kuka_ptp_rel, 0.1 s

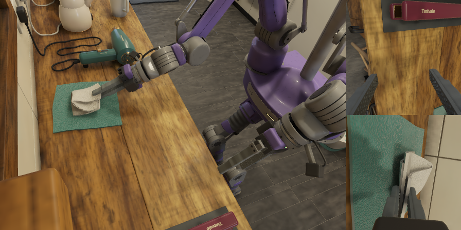R joints -10 27 132 -39 26 -47, 633 -116 855, 87 -11 -48, 48 -6 88, 11. L joints 23 -13 107 23 59 -118, 385 278 941, 47 -11 -88, 88 7 46, 78. Torso joints 248. Camera 665 445 1430, -31 -55 -77, -93 36 11

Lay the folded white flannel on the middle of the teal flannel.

R: PTP_REL {A1 0.11, A2 -0.21, A3 -0.55, A4 0.47, A5 -0.15, A6 -0.44}
R: GRIP(20.8)
